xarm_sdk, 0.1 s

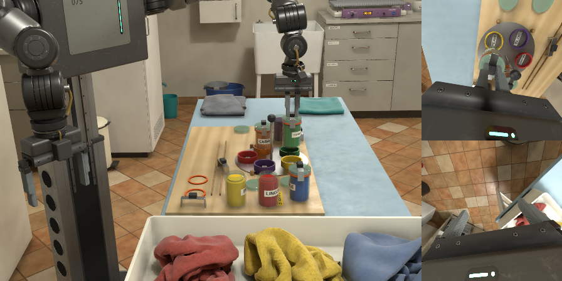R 500 -397 1067, 0 0 -100, 0 100 0, 110. L 534 394 1030, 0 0 -100, -79 -62 0, 15. Base. Camera 1370 -865 1522, -64 68 -36, 74 68 -4
right.set_servo_cartesian([500.0, -396.8, 1067.2, 180.0, -0.1, 180.0])
right.set_gripper_position(850)
left.set_servo_cartesian([534.4, 393.6, 1029.9, -179.9, -0.1, -52.0])
left.set_gripper_position(114)
base.move(0.0, 0.0, 0.0)

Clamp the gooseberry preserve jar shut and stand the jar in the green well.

right.set_servo_cartesian([499.5, -397.3, 1067.3, 180.0, 0.0, 180.0])
left.set_servo_cartesian([508.3, 424.8, 1017.6, -180.4, 0.2, -51.7])
left.set_gripper_position(56)
base.move(0.1, 0.0, 0.0)
